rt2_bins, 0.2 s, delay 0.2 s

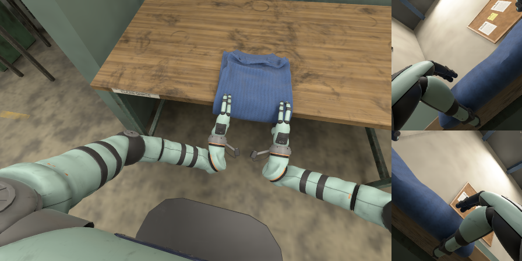R 546 -165 -6, 98 4 -21, 21 1 98, 81, tips 13 -7 104, 18 86 105, 3 87 105. L 538 19 -5, 98 4 -20, -20 -1 -98, 80, tips 13 6 105, 18 -86 105, 3 -86 105. Base. Head 14 52. Camera 150 17 511, 46 15 -88, 24 -97 -4

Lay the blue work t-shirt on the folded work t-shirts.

0 127 128 129 128 128 128 39 128 129 128 128 126 128 128 126 129 127 128 129 128 128 128 43 127 126 128 128 130 128 128 130 128 128 128 128 128 128
